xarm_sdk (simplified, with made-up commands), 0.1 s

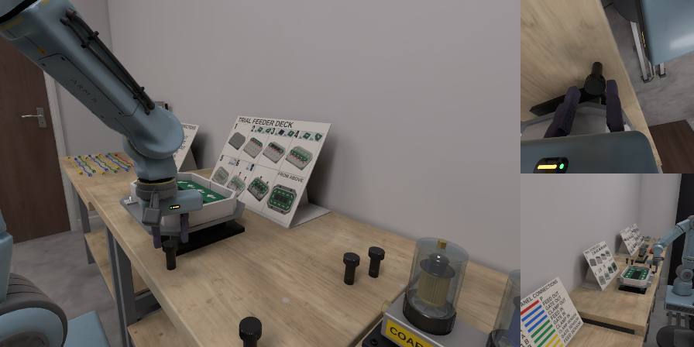R 285 80 63, -1 0 -100, -98 22 1, 38. Base. Camera 124 -380 315, 64 73 -26, 75 -66 2
arm.set_servo_cartesian([284.6, 80.4, 63.1, 179.3, -0.3, -102.5])
arm.set_gripper_position(453)
base.move(0.0, 0.0, 0.0)

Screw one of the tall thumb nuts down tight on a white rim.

arm.set_servo_cartesian([284.6, 80.3, 52.6, 179.4, -0.3, -102.5])
